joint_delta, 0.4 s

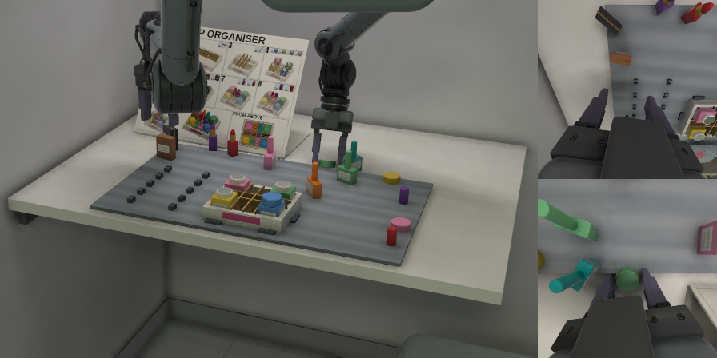R joints 63 3 -123 37 -54 24 -30, 463 -110 20, -28 13 -95, 30 95 4, 49. L joints 8 1 4 91 3 -99 -45, 477 284 133, 0 0 -100, -61 -79 0, 66. Torso joints 588. Base. Camera -1319 312 767, 90 -14 -40, -14 -99 3

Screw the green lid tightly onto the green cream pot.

R500500500500500500500489 B500500500
